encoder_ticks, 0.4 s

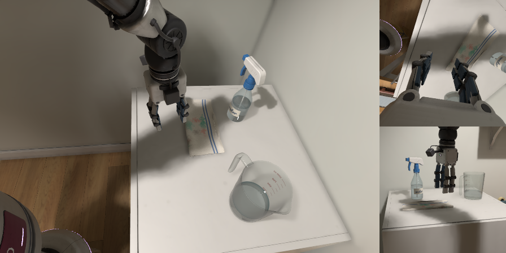R joints -31 44 92 -3 38 -71, 504 281 995, 10 3 -99, 96 25 11, 60. Torso joints 147. Camera 451 -98 1470, 18 57 -80, 98 -15 11
1690,2546,3097,2019,2483,1235,60,147

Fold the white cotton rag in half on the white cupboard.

done
